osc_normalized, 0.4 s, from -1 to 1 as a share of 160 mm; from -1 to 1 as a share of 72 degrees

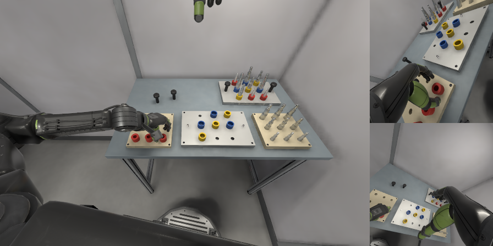R 424 43 495, 0 0 -100, 100 0 0, 96, tips 15 -12 123, 21 106 124, 4 106 125, -13 107 122, -28 104 102. L 412 176 61, 1 -1 -100, -92 39 -1, 53, tips 15 -13 124, 24 -80 125, 7 -81 126, -10 -40 66, -22 -39 60. Base. Camera 98 16 551, 62 11 -77, 18 -98 0

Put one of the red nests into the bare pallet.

[0.000, 0.000, 0.000, 0.000, 0.000, 0.000, -1.00, 0.000, 0.000, 0.000, 0.000, 0.000, 0.000, 0.000, 0.000, 0.000, 0.000, 0.000, 0.000, 0.000, 0.000, 0.000, 0.001, -0.007, -0.002, 0.000, 0.000, 0.000, -0.10, 0.000, 0.000, 0.000, 0.000, 0.000, 0.000, 0.000, 0.000, 0.000, 0.000, 0.000, 0.000, 0.000, 0.000, 0.000, 0.000, 0.000, 0.000]
